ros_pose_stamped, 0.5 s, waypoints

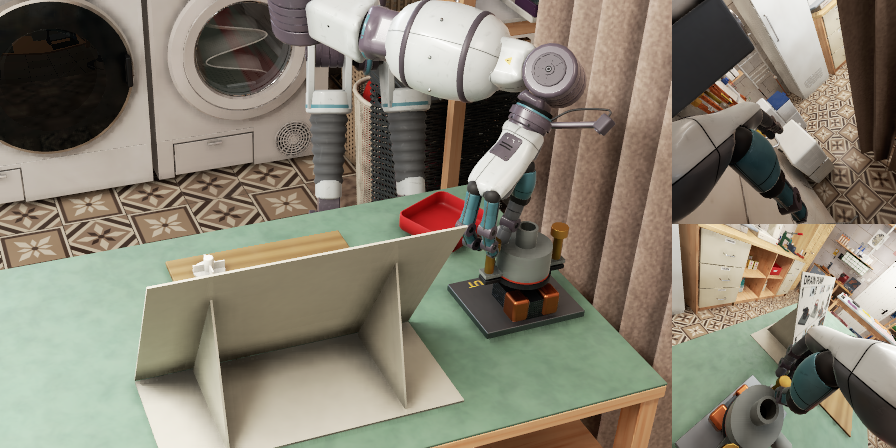R 880 49 138, 0 0 -100, 56 -83 0, 16, tips 22 41 152, 34 77 154, 8 79 154. L 572 776 199, 0 0 -100, -100 0 0, 119, tips 21 13 152, 30 -130 154, 6 -130 154. Camera 2231 -368 1035, -84 11 -53, 12 99 2
right_pose: {position: {x: 0.8800, y: 0.0489, z: 0.1380}, orientation: {x: 0.957, y: 0.291, z: 0.000, w: 0.001}}
right_gripper: {position: 0.0159}
right_thumb: {thumb_x: 0.0218, thumb_y: 0.0413, thumb_z: 0.1522}
right_index: {index_x: 0.0339, index_y: 0.0766, index_z: 0.1544}
right_middle: {middle_x: 0.0082, middle_y: 0.0786, middle_z: 0.1542}
left_pose: {position: {x: 0.5724, y: 0.7755, z: 0.1992}, orientation: {x: 0.707, y: -0.707, z: 0.000, w: 0.000}}
left_gripper: {position: 0.1190}
left_thumb: {thumb_x: 0.0214, thumb_y: 0.0135, thumb_z: 0.1519}
left_index: {index_x: 0.0300, index_y: -0.1296, index_z: 0.1536}
left_middle: {middle_x: 0.0058, middle_y: -0.1301, middle_z: 0.1545}

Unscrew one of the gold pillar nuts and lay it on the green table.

right_pose: {position: {x: 0.8789, y: 0.0477, z: 0.1380}, orientation: {x: 0.775, y: 0.632, z: 0.001, w: 0.001}}
right_gripper: {position: 0.0011}
right_thumb: {thumb_x: 0.0237, thumb_y: 0.0628, thumb_z: 0.1444}
right_index: {index_x: 0.0318, index_y: 0.0649, index_z: 0.1506}
right_middle: {middle_x: 0.0080, middle_y: 0.0666, middle_z: 0.1493}
left_pose: {position: {x: 0.5722, y: 0.7756, z: 0.1988}, orientation: {x: 0.707, y: -0.707, z: 0.000, w: 0.000}}
